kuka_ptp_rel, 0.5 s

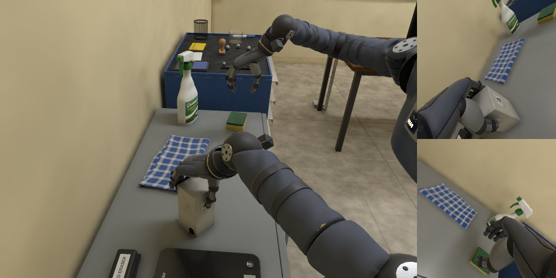R joints 55 73 -40 121 63 -82 45, 500 -343 191, 0 0 -100, 100 -7 0, 45, tips 15 17 124, 21 77 125, 4 77 125, -13 77 122, -28 79 110. L joints 75 38 -78 98 62 -52 18, 606 74 103, 13 -4 -99, -72 68 -12, 59, tips 16 -9 125, 21 -83 125, 4 -83 125, -13 -83 121, -28 -89 109. Torso joints 686. Camera 540 643 607, 6 -85 -53, -100 -8 1

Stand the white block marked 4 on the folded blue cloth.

R: PTP_REL {A1 -0.03, A2 0.08, A3 0.02, A4 0.07, A5 0.03, A6 0.04, A7 0.03}
L: PTP_REL {A1 1.93, A2 0.08, A3 1.13, A4 0.54, A5 1.97, A6 -2.21, A7 -0.32}
L: GRIP(44.2)
L: SET_little({little_x 0.1, little_y 2.2, little_z 0.2})
